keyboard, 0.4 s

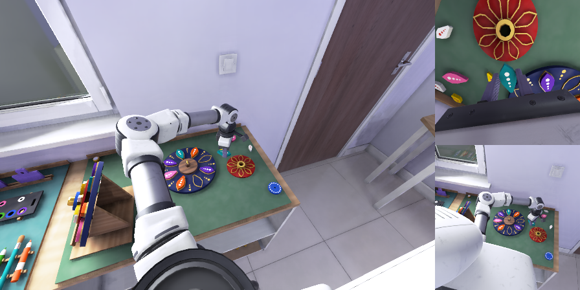R 41 609 561, 1 100 1, -27 1 -96, 35. Base. Camera 1438, 0 71 71, 100 0 0

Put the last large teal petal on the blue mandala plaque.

> a79 f2 s87 e28 j1 x10
